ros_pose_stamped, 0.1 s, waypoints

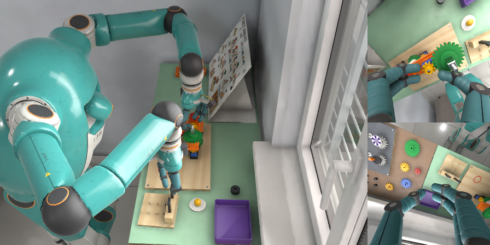R 398 -271 262, 0 0 -100, -40 92 0, 11, tips 0 -15 145, 12 13 146, -12 14 147. L 440 65 187, 1 3 -100, -56 -83 -3, 30, tips 0 25 129, 12 -22 131, -12 -22 131. Base. Camera 494 -1020 1114, -6 76 -65, 100 6 -3
right_pose: {position: {x: 0.3975, y: -0.2710, z: 0.2624}, orientation: {x: -0.206, y: 0.979, z: 0.002, w: 0.000}}
right_gripper: {position: 0.0113}
right_thumb: {thumb_x: 0.0000, thumb_y: -0.0148, thumb_z: 0.1452}
right_index: {index_x: 0.0115, index_y: 0.0134, index_z: 0.1462}
right_middle: {middle_x: -0.0115, middle_y: 0.0138, middle_z: 0.1466}
left_pose: {position: {x: 0.4401, y: 0.0654, z: 0.1871}, orientation: {x: -0.956, y: 0.292, z: -0.002, w: 0.014}}
left_gripper: {position: 0.0301}
left_thumb: {thumb_x: 0.0000, thumb_y: 0.0249, thumb_z: 0.1292}
left_index: {index_x: 0.0115, index_y: -0.0223, index_z: 0.1309}
left_middle: {middle_x: -0.0115, middle_y: -0.0223, middle_z: 0.1310}
base: {forward: 0.0000, left: 0.0000, turn_left: 0.000}

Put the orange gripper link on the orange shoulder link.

right_pose: {position: {x: 0.3977, y: -0.2712, z: 0.2624}, orientation: {x: -0.205, y: 0.979, z: 0.003, w: 0.002}}
right_gripper: {position: 0.0116}
right_thumb: {thumb_x: 0.0000, thumb_y: -0.0150, thumb_z: 0.1451}
right_index: {index_x: 0.0115, index_y: 0.0127, index_z: 0.1455}
left_pose: {position: {x: 0.4396, y: 0.0652, z: 0.2161}, orientation: {x: -0.956, y: 0.292, z: -0.002, w: 0.014}}
left_gripper: {position: 0.0304}
left_thumb: {thumb_x: 0.0000, thumb_y: 0.0239, thumb_z: 0.1302}
left_index: {index_x: 0.0115, index_y: -0.0224, index_z: 0.1308}
left_middle: {middle_x: -0.0115, middle_y: -0.0224, middle_z: 0.1309}
base: {forward: 0.0002, left: -0.0003, turn_left: 0.000}
